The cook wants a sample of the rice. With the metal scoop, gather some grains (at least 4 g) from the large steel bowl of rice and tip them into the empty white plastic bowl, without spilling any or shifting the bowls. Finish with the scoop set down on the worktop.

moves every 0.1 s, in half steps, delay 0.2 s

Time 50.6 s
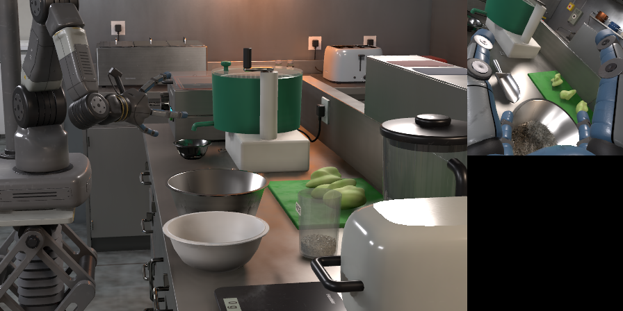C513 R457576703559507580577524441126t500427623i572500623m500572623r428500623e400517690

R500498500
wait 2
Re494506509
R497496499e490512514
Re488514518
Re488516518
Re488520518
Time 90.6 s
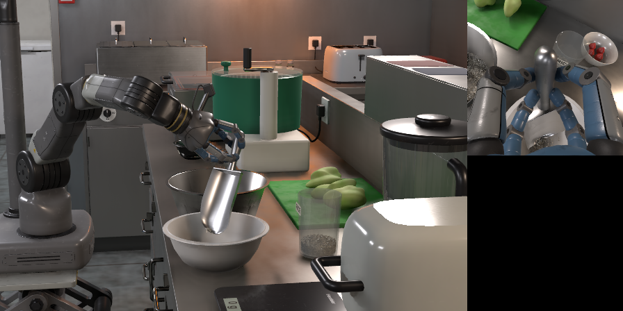C513 R501591643577556531508539408023t500479622i521500622m500515622r483500622e414570677

R520514537471498522500t499514493i485504493m493481489r519503489
R519514535470496520500t499514493i485504493m493481489r519503489
R516516535468496521500t499514493i485504493m493482489r519503489
R515516533470496520500t499514494i485504493m493482490r519503490
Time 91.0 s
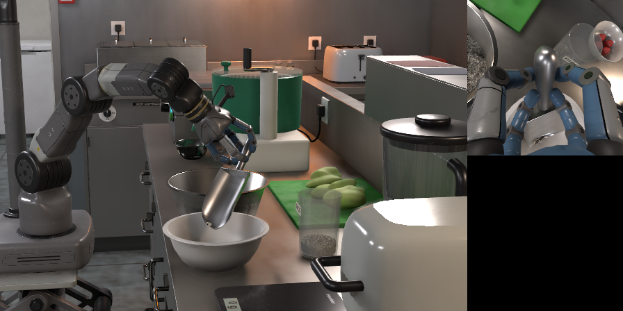C513 R506595651565574517505518402023t500479622i521500622m500515622r483500622e418568685

R513516530470496520500t499514493i485504493m493482489r519503489
R509518528470496520500t499514493i485504493m493481489r519504489
R507518524470496520500t499514493i485504493m493481489r519504489
R505516526469496518500t499514493i485504493m493481489r519504489
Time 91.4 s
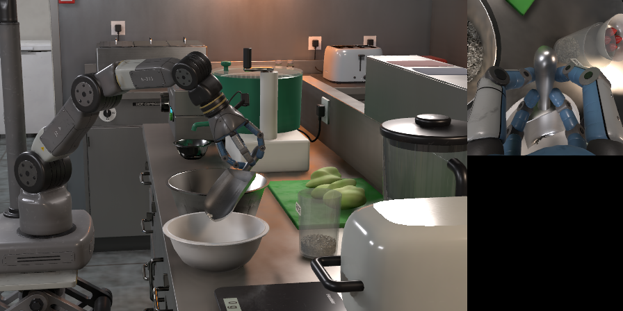C513 R509599658552585500507496400023t500479622i521500622m500515622r483500622e422567691

R503516529471496517500t499514493i485504493m493482489r519504489
R497512538474494515500t499514493i485504493m493482489r519504489
R491506552481490511500t499514493i485504493m493481489r519504489
R487502567486488504500t499514493i485504493m493481489r519504489
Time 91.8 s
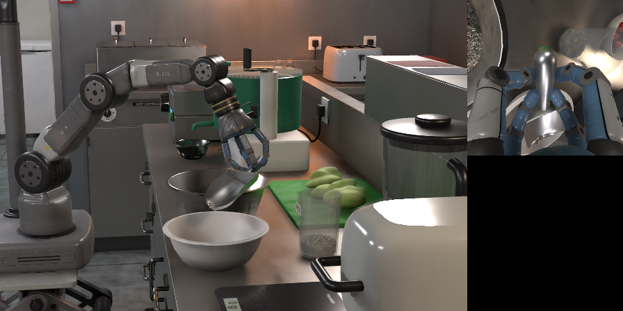C513 R511604664540590481512474404022t500479622i521500622m500515622r483500622e425567698

R481498580491488501500t499514493i485504493m493481489r519504489
R476496590494486499500t499514493i485504493m493481489r518504490
R475494596496484498500t499514494i485504493m493482490r518504490
R475494599498484497500t499514493i485504493m493481489r518504490
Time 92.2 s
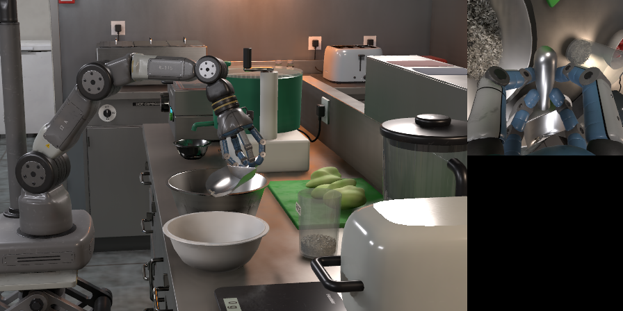C513 R508605678538589474521464409022t500479622i521500622m500515622r483500622e420561707

R475494599499484496500t499514493i485504493m493481489r519504489
R476496598501484497500t499514493i485504493m493481489r519504489
R475496596501484497500t499514493i485504493m493481489r519504489
R475496599499482496500t499513493i485504493m493481489r518504490
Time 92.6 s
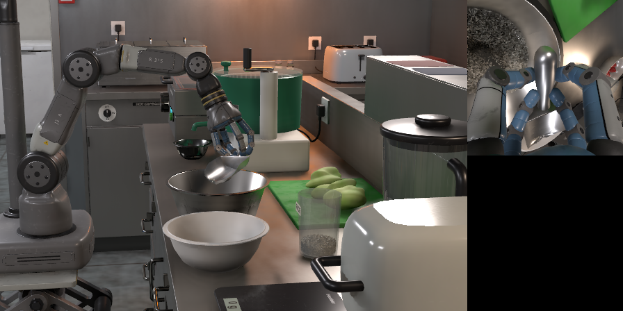C513 R503605700544587476531461413023t500479622i521500622m500515622r482500622e410555714

R474498597499484496500t499513493i485504493m493482489r518504490
R475498596501484497500t499513494i485504493m493482490r518504490
R475498596501484497500t499513494i485504493m493481489r518504490
R476498598499484496500t499513494i485504493m493481489r518504490
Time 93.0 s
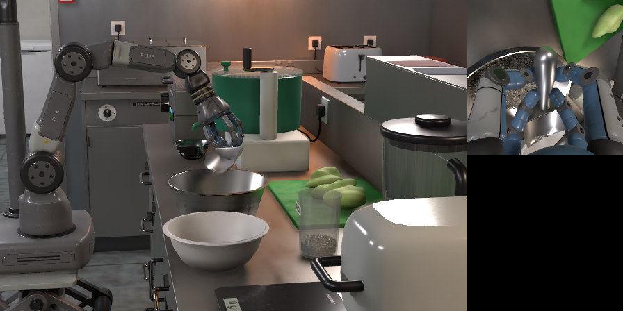C513 R498605722549585481540459418023t500479622i521500622m500515622r482500622e403553719

R476500598501486497500t499513494i485504493m493481489r518504490
R475504596501486497500t499513493i485504493m493481489r518504490
R476508593501486497500t499513493i485504493m493481489r518504490
R477514592501486497500t499513494i485504493m493481489r518504490
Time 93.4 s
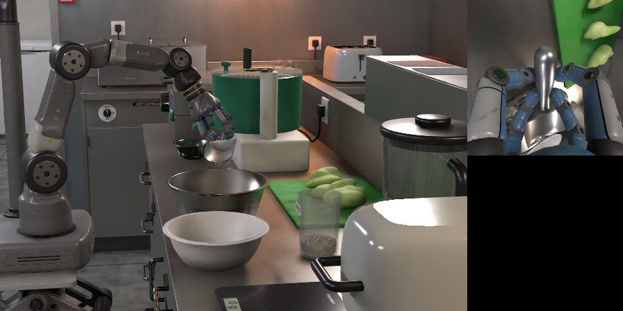C513 R493605744553584487548458423023t500479622i521500622m500515622r482500622e400553723

R478522589499486496500t499513494i485504493m493482490r518504490
R478532582499486496500t499513494i485504493m493482490r518504490
R480542574501486497500t499513494i485504493m493481489r518504490
R484552559502486496500t499513494i485504493m493481489r518504490
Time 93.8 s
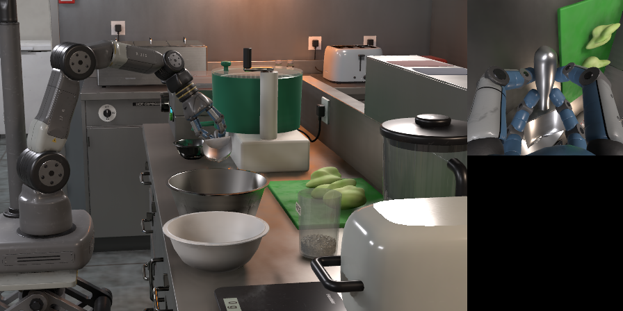C513 R488609766556582492555456429023t500479622i521500622m500515622r482500622e401554729

R487560542501490497500t499513494i485504493m493481489r518504490
R490560528502492499500t499513494i485504493m493481489r518504490
R492562517502494499500t499513494i485504493m493481489r518504490
R494558509500496500500t499513494i485504493m493481489r518504490
